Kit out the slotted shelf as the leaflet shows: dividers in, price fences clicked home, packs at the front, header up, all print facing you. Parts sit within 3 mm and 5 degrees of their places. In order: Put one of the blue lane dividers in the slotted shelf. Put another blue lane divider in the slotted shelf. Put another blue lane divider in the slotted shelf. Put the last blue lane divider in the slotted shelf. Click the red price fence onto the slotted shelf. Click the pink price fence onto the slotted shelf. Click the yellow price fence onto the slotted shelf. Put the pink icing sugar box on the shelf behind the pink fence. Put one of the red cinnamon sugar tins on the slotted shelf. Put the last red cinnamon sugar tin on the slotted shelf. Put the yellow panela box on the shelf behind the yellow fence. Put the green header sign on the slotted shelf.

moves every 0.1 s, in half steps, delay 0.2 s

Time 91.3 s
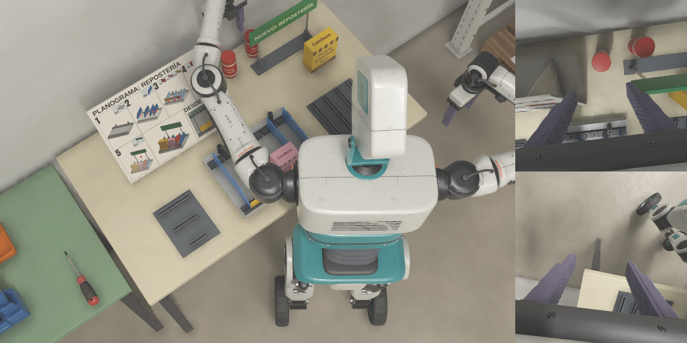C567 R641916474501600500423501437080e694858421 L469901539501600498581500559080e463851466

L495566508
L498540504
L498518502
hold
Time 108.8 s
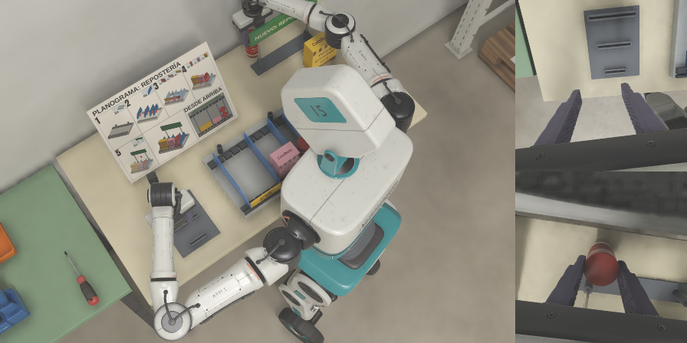C567 R488941564495600505582501557049e553869519 L436915387500600499578500563064e443863313

R500498500
R500488500
R500474498
R497450494
R493430487
R469420469
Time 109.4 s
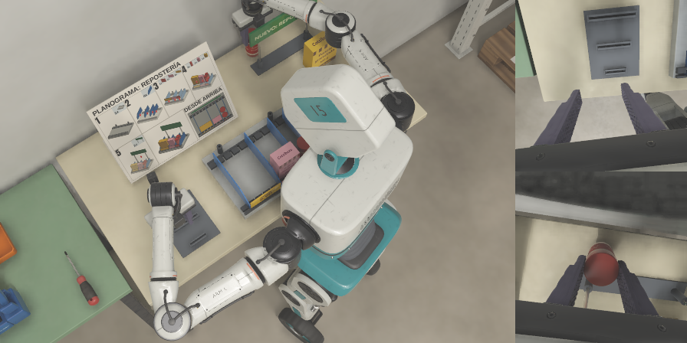C567 R488939563495600505582501557049e553867519 L436915387501600499578500563064e443863313

R445424451
R432430440
R432434436
R448440430
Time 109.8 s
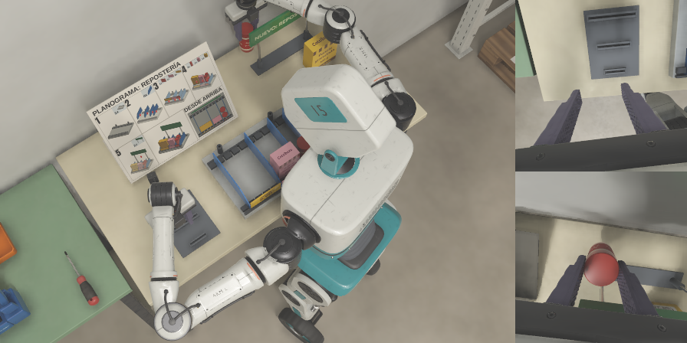C567 R482923557495600505582501557049e550860517 L436915387500600499578500563064e443863313

R469448426
R503468423
R533486421
R555496417498502500500
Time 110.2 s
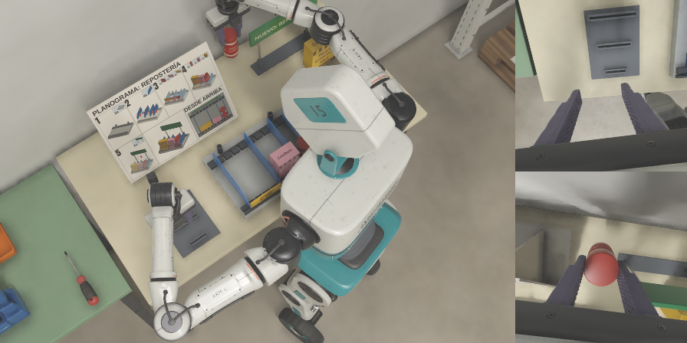C567 R471911542496600506582500557049e542854513 L436915387501600499578500563064e443863313

R563498412
R564500410e560494523
R566500406
R568502406498502498500
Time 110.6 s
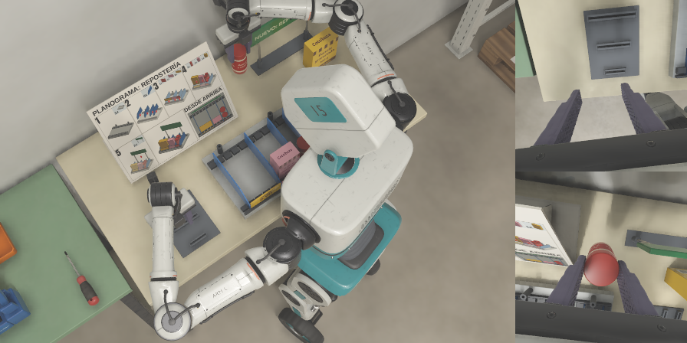C567 R481909524495600506583501556049e557853520 L436915387501600499578500563064e443863313

R570502408
R570500410498502498500
R568500410
R564502408
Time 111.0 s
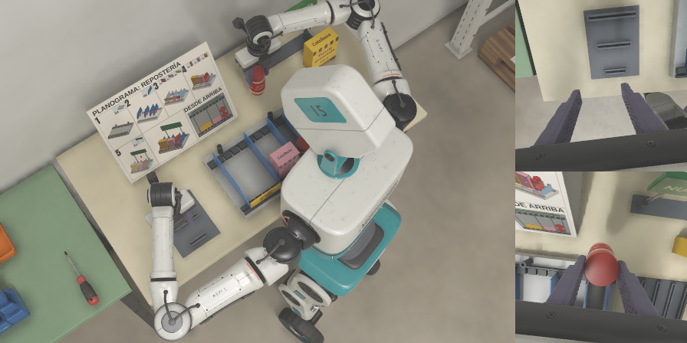C567 R495909504495600507583501556049e567852523 L436915387501600499578500563064e443863313

R564502408498502498500e506490499
R563506412e500490498
R559514419e496492498
R547516436
